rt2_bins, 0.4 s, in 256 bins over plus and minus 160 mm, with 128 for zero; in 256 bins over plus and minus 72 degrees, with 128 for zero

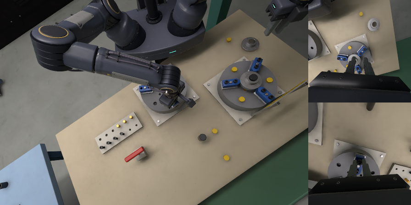R 435 21 133, 0 1 -100, 71 -70 -1, 15. L 303 398 292, 0 -1 -100, 0 100 -1, 24. Base. Camera 638 22 763, -31 -14 -94, 13 97 -19

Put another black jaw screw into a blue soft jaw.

0 128 127 127 127 128 72 255 128 128 128 128 128 128 198 128 128 128
